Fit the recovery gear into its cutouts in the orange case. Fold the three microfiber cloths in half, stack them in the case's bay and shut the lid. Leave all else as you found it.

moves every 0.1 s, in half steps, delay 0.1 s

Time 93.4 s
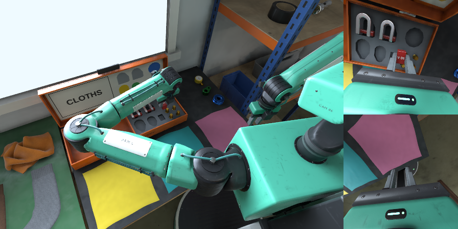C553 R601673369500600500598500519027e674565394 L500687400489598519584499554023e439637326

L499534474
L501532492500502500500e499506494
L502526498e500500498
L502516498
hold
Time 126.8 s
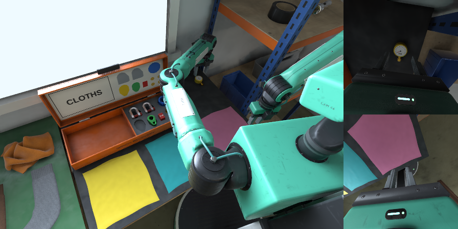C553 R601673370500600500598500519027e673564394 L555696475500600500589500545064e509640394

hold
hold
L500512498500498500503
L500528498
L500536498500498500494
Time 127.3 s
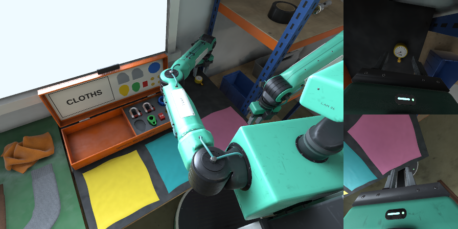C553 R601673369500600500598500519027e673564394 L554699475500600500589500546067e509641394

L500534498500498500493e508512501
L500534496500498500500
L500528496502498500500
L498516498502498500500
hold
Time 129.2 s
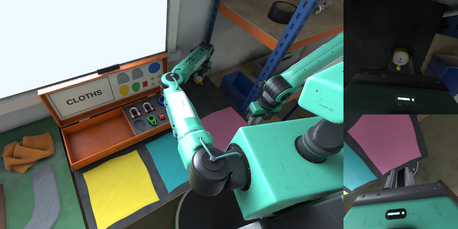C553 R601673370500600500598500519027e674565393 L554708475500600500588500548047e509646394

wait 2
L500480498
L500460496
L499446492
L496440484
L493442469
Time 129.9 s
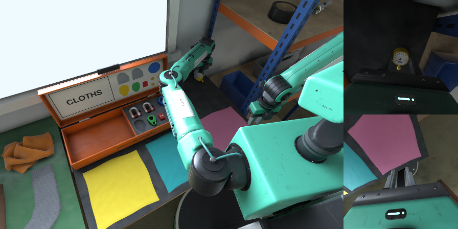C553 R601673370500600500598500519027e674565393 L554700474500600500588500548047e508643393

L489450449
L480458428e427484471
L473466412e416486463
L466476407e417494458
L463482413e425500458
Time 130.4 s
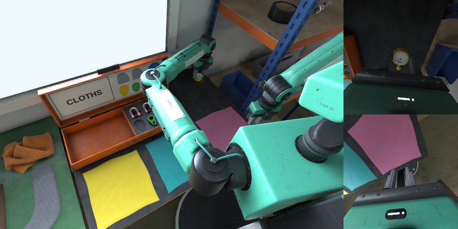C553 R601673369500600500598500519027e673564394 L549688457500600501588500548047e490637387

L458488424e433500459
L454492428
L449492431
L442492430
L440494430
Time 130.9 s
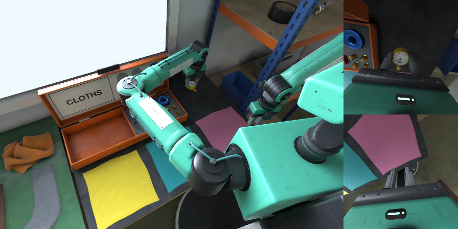C553 R601673370500600500598501519027e674565393 L536686437500600501588500548047e471637374

L438496430
L435496432e441498432
L433494435e444496429
L431496439e448498427
L434498443e454500428
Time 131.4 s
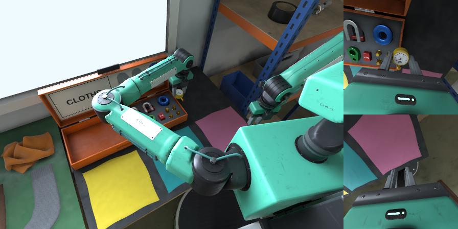C553 R601673369500600500598500519027e673564394 L518685419500600501588500548047e453637356

L438496442e460496430
L439498440e462494426
L438500442
L434500445
L434502447
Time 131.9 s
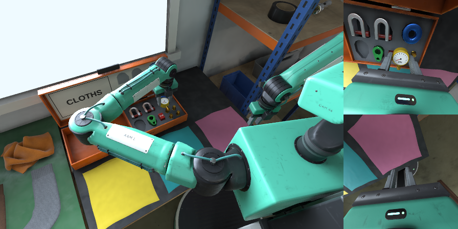C553 R601673369500600500598500519027e674565394 L500685403500600500588500547047e441636334

L436506446
L436504448
L432504447
L430510443
L432518445
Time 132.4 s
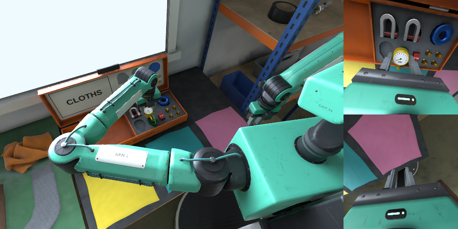C553 R601673369500600500598500519027e674565394 L483687390500600500588500547047e435636310

L452528463
L478534484
L496536496
L500528498
L502514496
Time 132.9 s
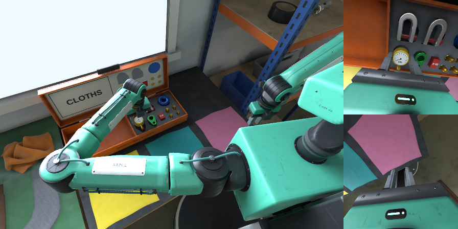C553 R601673370500600500598500519027e674565394 L472696382500600500588500547047e435636297

hold
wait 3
L502498500
L504498500
L504498502
hold
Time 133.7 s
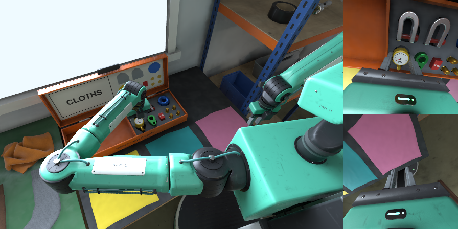C553 R601673369500600500598500519027e674565394 L472697382500600500588500548047e435636297

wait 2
L504496500
hold
L502496500
L502498500
L502500500
L504504500
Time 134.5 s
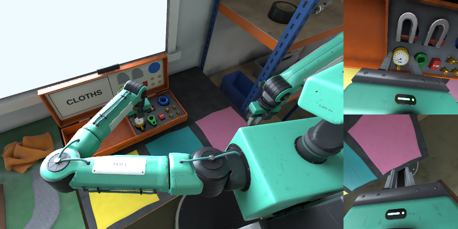C553 R601673369500600500598500519027e674565394 L472697382500600500588500548047e435636297

L504506500
L502506500
L502506500
L502504498
L504504498
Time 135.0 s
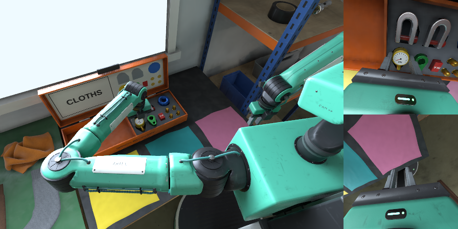C553 R601673369500600500598500519027e674565394 L472700383500600500588500548047e435637298

L504506498
hold
hold
L502496500
L502496500500500500514
L502496500500500500507
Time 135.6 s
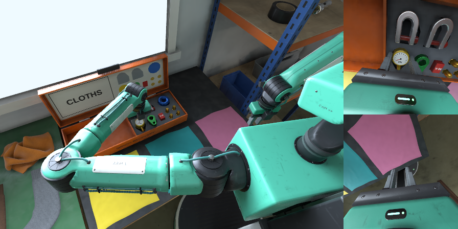C553 R601673369500600500598500519027e674565394 L472701383500600500588500547047e435637298

hold
L502496498
hold
hold
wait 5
L502484498
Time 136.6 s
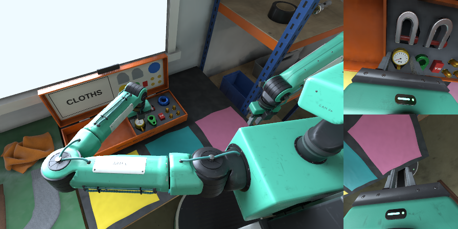C553 R601673369500600500598500519027e674565394 L472701383500600500588500547054e435637298

L500468498
L500456498
L504452498500502500503
L507454493500508500500
L513460487500514500494
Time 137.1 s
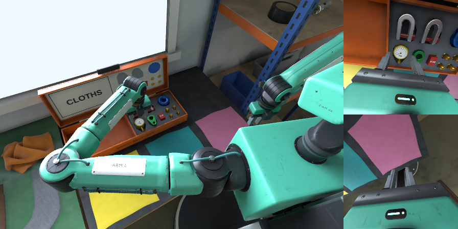C553 R601673369500600500598500519027e674565394 L472691382500600500589500546057e435636297

L522466480500524500500
L528474475500532500497
L531478473500536500500
L531482473500536500500
L532488475500534500500
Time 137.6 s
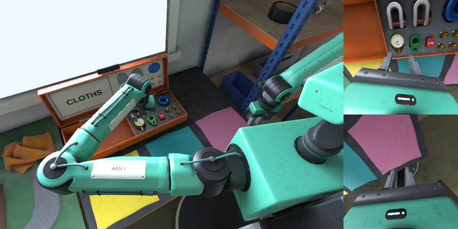C553 R601673369500600500598500519027e674565394 L478683376500600500598500521048e435634295

L534494478498530500500
L534494482498530500500e497496508
L535494484500530500497e497494508
L537494484500528500507e499498510
L539494486500528500500e498500516
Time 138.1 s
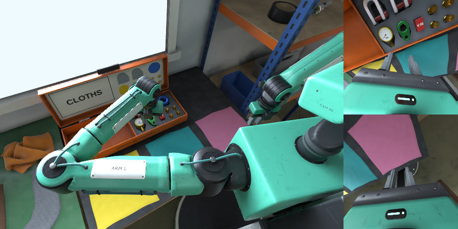C553 R601673370500600500598500519027e673565394 L487682371500600500600500491045e435633295

L535494488500526500500
L529496491500522500500
L519498494500514500500
L514498495500510500500
hold
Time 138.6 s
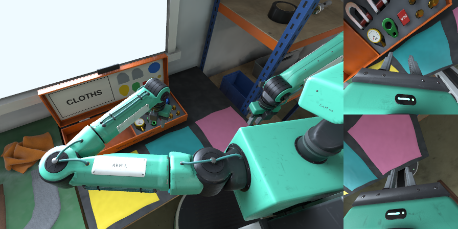C553 R601673369500600500598500519027e673565394 L494682369500600500596500472045e435634298

L504498498
hold
hold
B497502504
B487506515
B473512530
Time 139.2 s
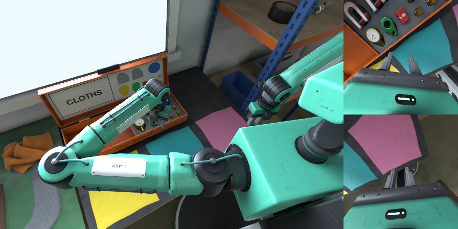C553 R600673369500600499598501520027e673565394 L494682367500600500596500471045e434634297

B460517544
L499496488 B452520553
B449522557
B451522556
B456519550
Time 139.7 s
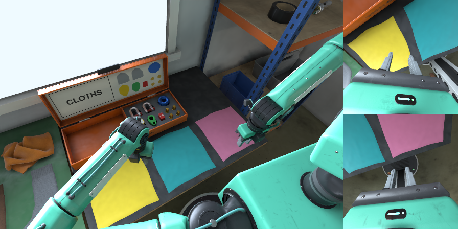C553 R582673341500600500593500538027e651564381 L478681319500600500599500489045e432633246

B466514539
B479509525
hold
hold
hold
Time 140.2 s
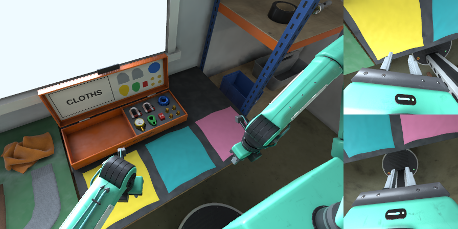C553 R574673325500600500588500547027e637565371 L473681294500600500600500499045e436634210

hold
hold
hold
hold
hold
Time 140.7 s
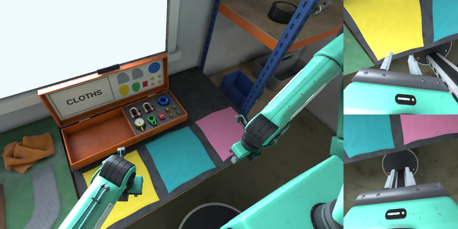C553 R574673326500600500588500547027e636565370 L473681294500600500600500499045e436634210

hold
hold
R505500508500506500500 L513498509500504500500
R510504517500512500503 L526500521500510500500
R515506531500518500500 L540500536500516500500
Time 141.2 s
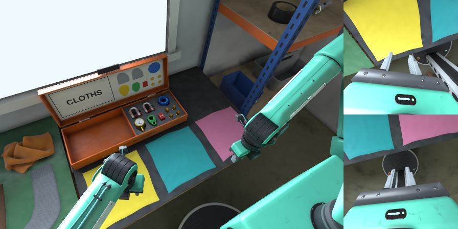C553 R575673327500600500590500544029e637565371 L475682296500600500600500497045e435634212

R518508538500524500500 L551500545500522500500
R521510544500530500500 L562500552500526500500
R523512548502532500504e539506504 L568500557500526500500
R523512550502532500500e536504502 L571502559502526500500e498504613
R523512548500534500500e542522516 L569506559502526500500
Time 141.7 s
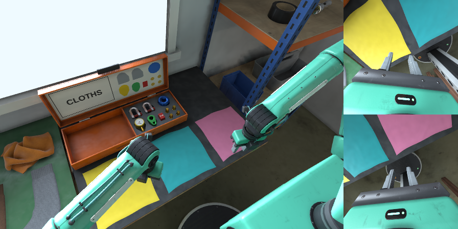C553 R580676339500600500598500520034e646567373 L490682310500600500597500475045e432636235

R523512548500534500500e554548533 L568504557500526500500
R525514550502532500504e558566540 L570504557500526500500
R525516550502532500500e560572538 L571504559502526500500
R525516550502534500500e560572532 L566504557502524500500
R523516548502534500500e561572528 L564506556500522500500
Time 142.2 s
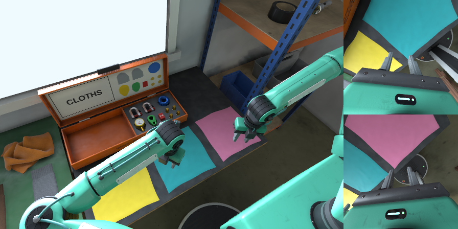C553 R586681353500600500599500488038e661580380 L508684327500600500588500452045e436637266

R523516548500532500503e554560516 L566508553500522500500
R528516551500532500500e551548505 L568510553502522500500
R528516551502534500500e551552505 L568510555502522500500
R529518549502534500500e551554503 L566512555500522500500
R529520551500532500500e546554499 L564516554500522500500
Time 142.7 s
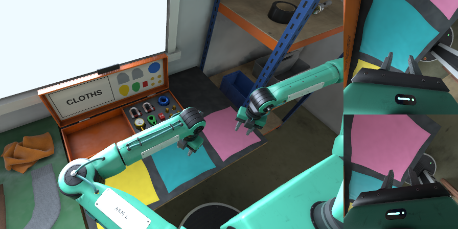C553 R593685368500600500590500457041e677597384 L527687342500600500575500434045e447639291

R529522551500532500500e542546496 L564520552502520498500
R527522549502532500503 L564522550502520498500
R523524546502532500500 L566524549502520500500
R521526546502534500500e524542499 L566524549502518500500
R519526544500534500500e520540500 L566528551502518500500
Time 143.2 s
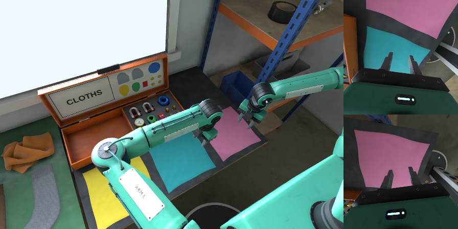C553 R600692382500600500572500431044e688608382 L545693357500600500561500421045e463642310

R517528543500532500500e510528501 L566530549502518500500
R512528537502528500500e506516501 L555526543502514500500
R509526529502524500500 L544522534502512500500
R506518519502518500500 L531516523500510500500
R503512512500512500500 L522510514
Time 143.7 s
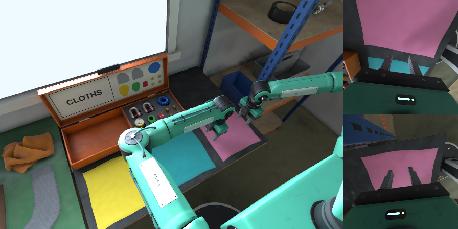C553 R604700393500600500551500414044e692615382 L560701370500600500549500413045e479646322

R501506506 L511504505502502498500
R500500500
hold
hold
hold
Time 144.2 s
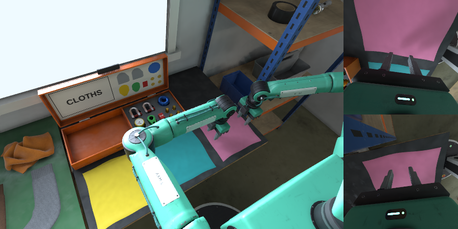C553 R605702394500600500548500412044e692616382 L562702371500600500548500412045e482647324

hold
R498498496 L498498498
R495496494 L496498496
hold
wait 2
R500506498 L502506498
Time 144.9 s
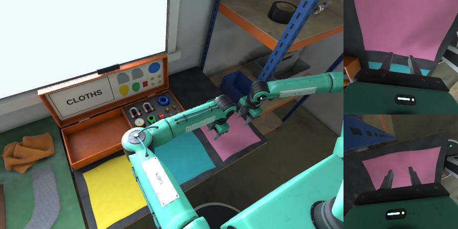C553 R604702394500600500548500412044e691616383 L562702371501600500548500412045e482647323

R500514496 L502514496
R500522496 L499522494
R500528498 L499526494
R500530498 L500530496
R500528498e495530507 L498528496500500502500
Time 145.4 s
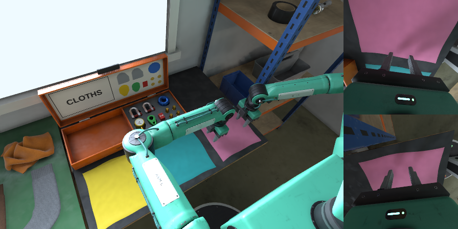C553 R604707394500600499548499412044e690618384 L562707370501600500548500412045e482650323

R500522498e500528504 L500522496
R500514500 L502514496
L500506496
L500506496500500498497
R500504498
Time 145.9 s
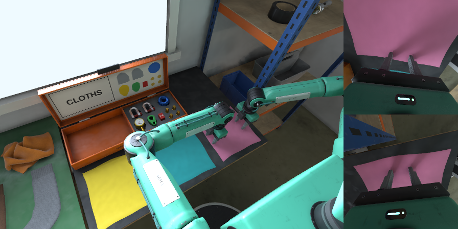C553 R604711394500600500548500412044e690622384 L562711370500600500548500412044e482652323

L498506498500500500500
hold
hold
R500504498500500500494 L500506498500500500497
L500506498500500500497
hold
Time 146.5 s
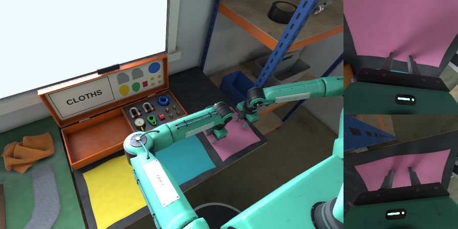C553 R604711394500600500548500412039e690622384 L562711370500600500548500412040e482653323

hold
R500504498500500500494 L498506498500500500492
hold
hold
hold
